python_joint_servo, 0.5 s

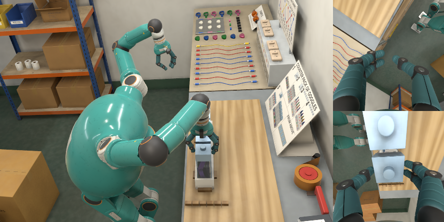R joints 150 72 -102 115 124 -84 67, 412 -149 208, 0 1 -100, 100 0 0, 64, tips 0 -40 145, 12 41 147, -12 41 146. L joints 126 140 -58 130 -53 111 -122, 228 422 268, 18 0 -98, -85 -50 -16, 16, tips 0 17 145, 12 -16 146, -12 -16 147. Torso joints 409. Base. Camera 464 -1205 1220, -13 79 -60, 99 9 -11
right.servo_j([2.614, 1.254, -1.773, 2.002, 2.162, -1.462, 1.165])
right.gripper.move(0.064)
right.move_thumb(0.000, -0.040, 0.145)
right.move_index(0.012, 0.041, 0.147)
right.move_middle(-0.012, 0.041, 0.146)
left.servo_j([2.192, 2.435, -1.008, 2.272, -0.925, 1.938, -2.129])
left.gripper.move(0.016)
left.move_thumb(0.000, 0.017, 0.145)
left.move_index(0.012, -0.016, 0.146)
left.move_middle(-0.012, -0.016, 0.147)
torso.move(0.409)
base.move(0.000, 0.000, 0.000)

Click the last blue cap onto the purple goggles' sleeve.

right.servo_j([2.616, 1.253, -1.771, 1.998, 2.165, -1.466, 1.164])
right.gripper.move(0.080)
right.move_thumb(0.000, -0.049, 0.145)
right.move_index(0.012, 0.048, 0.147)
right.move_middle(-0.012, 0.047, 0.146)
left.move_middle(-0.012, -0.016, 0.146)
